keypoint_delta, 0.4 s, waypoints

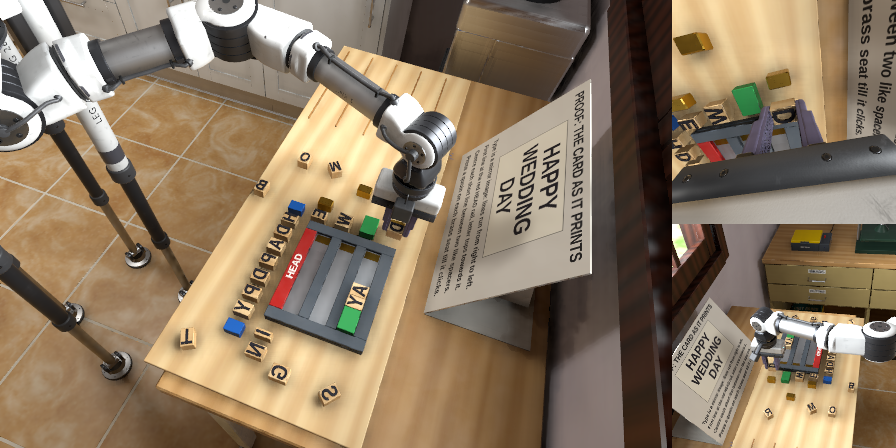R 158 645 441, -1 100 1, 94 1 -34, 29. Base. Camera 710, 6 82 56, 100 -7 0

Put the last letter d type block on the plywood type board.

R500519498509500497490500504 B500500500
